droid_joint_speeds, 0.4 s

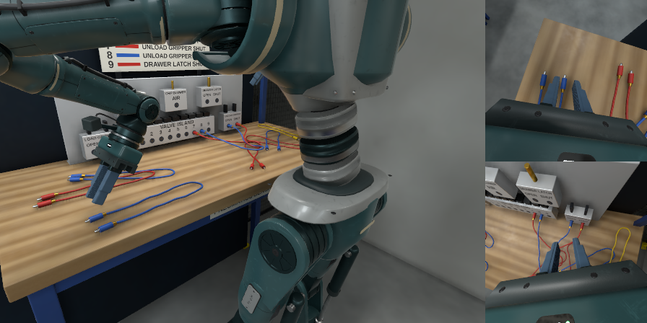R joints 72 73 -69 118 77 -64 20, 488 -275 237, 51 25 -82, 44 -90 0, 26. L joints 74 66 -113 127 52 -101 164, 284 382 56, -7 58 -81, 100 7 -3, 26. Torso joints 486. Base. Camera -289 499 345, 68 -63 -38, -67 -74 3

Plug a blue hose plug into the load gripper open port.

[0.00, 0.00, 0.00, 0.00, 0.00, 0.00, 0.00, 0.76, -0.04, -0.02, 0.00, -0.05, 0.00, 0.01, 0.06, 0.77, 0.000, 0.000, 0.000, 0.000]
